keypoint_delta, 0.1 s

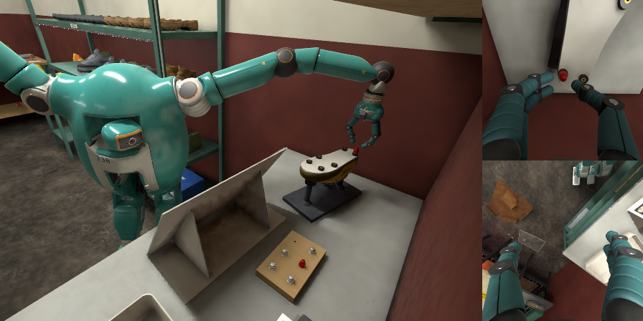R -673 132 438, 0 100 0, 100 0 7, 126, tips 0 -75 146, 12 74 147, -12 74 147. L 441 370 786, 0 100 0, -74 0 68, 27, tips 0 22 146, 12 -22 147, -12 -22 147. Base. Camera 600, 2 51 86, 100 -4 0

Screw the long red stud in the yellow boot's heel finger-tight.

R500500500 L499517500512499505487499496t500500500i500499500m500500500
